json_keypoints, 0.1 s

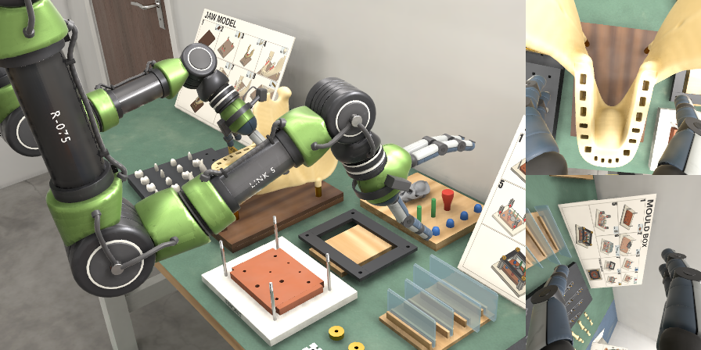R 587 -335 261, 86 -18 -48, 49 -1 87, 126, tips 0 -75 146, 12 74 147, -12 74 147. L 575 160 130, 37 2 -93, 1 -100 -2, 126, tips 0 93 134, 12 -92 135, -12 -92 135. Base. Camera -93 -938 809, 45 74 -49, 82 -57 -10
{"right": {"points": [483.6, -313.4, 318.9, 550.9, -334.1, 197.3, 622.2, -335.0, 324.8], "thumb": [0.0, -74.9, 145.6], "index": [11.5, 73.7, 146.7], "middle": [-11.5, 73.7, 146.7]}, "left": {"points": [531.2, 157.4, 241.8, 576.0, 87.1, 128.7, 574.0, 233.2, 131.5], "thumb": [0.0, 93.0, 133.8], "index": [11.5, -91.8, 134.9], "middle": [-11.5, -91.6, 135.0]}, "base": [0.0, 0.0, 0.000]}

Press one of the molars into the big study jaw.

{"right": {"points": [483.2, -313.3, 319.0, 550.5, -334.1, 197.5, 621.9, -335.0, 325.0], "thumb": [0.0, -74.8, 145.6], "index": [11.5, 73.6, 146.8], "middle": [-11.5, 73.6, 146.8]}, "left": {"points": [518.0, 157.4, 268.8, 562.7, 87.2, 155.7, 560.7, 233.0, 158.4], "thumb": [0.0, 93.2, 134.0], "index": [11.5, -91.8, 134.3], "middle": [-11.5, -91.7, 135.1]}, "base": [-0.1, 0.2, 0.000]}
